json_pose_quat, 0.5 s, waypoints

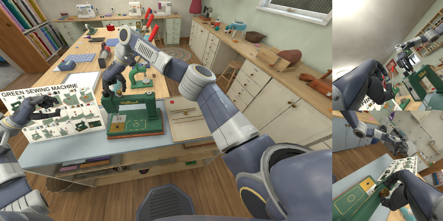R 565 132 272, 0 0 -100, -21 98 0, 34, tips 15 22 124, 24 71 125, 7 71 126, -10 40 66, -21 39 59. L 515 364 273, 46 -79 -41, -23 34 -91, 12, tips 17 -28 106, 17 -66 108, 6 -43 74, -10 -40 66, -21 -39 59. Base. Head -11 50. Camera 110 -13 623, 63 -13 -77, -20 -98 0
{"right": {"position": [0.565, 0.132, 0.272], "rotation": [0.001, 0.104, -0.995, -0.002], "gripper": 0.034, "thumb": [0.015, 0.022, 0.124], "index": [0.024, 0.071, 0.125], "middle": [0.007, 0.071, 0.126], "ring": [-0.010, 0.040, 0.066], "little": [-0.021, 0.039, 0.059]}, "left": {"position": [0.515, 0.364, 0.273], "rotation": [0.136, -0.229, 0.807, -0.527], "gripper": 0.012, "thumb": [0.017, -0.028, 0.106], "index": [0.017, -0.066, 0.108], "middle": [0.006, -0.043, 0.074], "ring": [-0.010, -0.040, 0.066], "little": [-0.021, -0.039, 0.059]}, "base": [0.000, 0.000, 0.000], "head": [-0.200, 0.869]}

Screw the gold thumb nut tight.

{"right": {"position": [0.566, 0.132, 0.272], "rotation": [0.001, 0.103, -0.995, -0.001], "gripper": 0.016, "thumb": [0.015, 0.027, 0.124], "index": [0.024, 0.060, 0.126], "middle": [0.007, 0.059, 0.126], "little": [-0.021, 0.039, 0.060]}, "left": {"middle": [0.006, -0.044, 0.073]}}
